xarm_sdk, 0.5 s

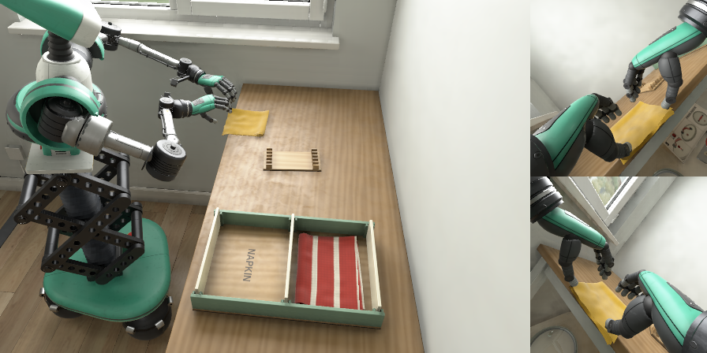R 522 109 64, 62 12 -78, 76 15 63, 53, tips 15 13 124, 21 81 126, 4 81 125, -13 81 122, -28 83 109. L 552 189 62, 44 -45 -78, -54 56 -63, 53, tips 15 -13 124, 21 -81 125, 4 -81 125, -13 -82 122, -28 -83 110. Base. Camera 341 -1290 975, 19 73 -66, 97 -24 0
right.set_servo_cartesian([521.7, 108.9, 64.3, 141.0, 0.1, 101.1])
right.set_gripper_position(471)
right.move_thumb(15.0, 12.8, 124.4)
right.move_index(21.1, 81.1, 125.6)
right.move_middle(3.9, 80.9, 125.3)
right.move_ring(-12.7, 81.5, 121.5)
right.move_little(-27.6, 83.0, 109.3)
left.set_servo_cartesian([552.1, 189.3, 62.3, -141.0, 0.3, -135.9])
left.set_gripper_position(469)
left.move_thumb(14.6, -13.0, 124.5)
left.move_index(21.1, -80.9, 125.1)
left.move_middle(3.7, -80.9, 125.3)
left.move_ring(-12.8, -81.5, 121.6)
left.move_little(-27.7, -83.4, 109.6)
base.move(0.0, 0.0, 0.0)

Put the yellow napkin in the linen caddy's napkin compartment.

right.set_servo_cartesian([517.3, 111.9, 54.1, 138.7, -0.1, 101.1])
right.set_gripper_position(615)
right.move_thumb(14.9, 4.8, 124.4)
right.move_index(21.1, 88.7, 125.6)
right.move_middle(3.9, 89.5, 125.4)
right.move_ring(-12.7, 89.1, 121.5)
right.move_little(-27.7, 90.6, 108.3)
left.set_servo_cartesian([546.6, 187.4, 52.7, -138.7, 0.2, -135.9])
left.set_gripper_position(616)
left.move_thumb(14.5, -4.9, 124.5)
left.move_index(21.1, -89.0, 125.1)
left.move_middle(3.7, -88.6, 125.3)
left.move_ring(-12.8, -89.5, 121.6)
left.move_little(-27.8, -90.4, 108.7)
base.move(-0.1, 0.0, 0.0)
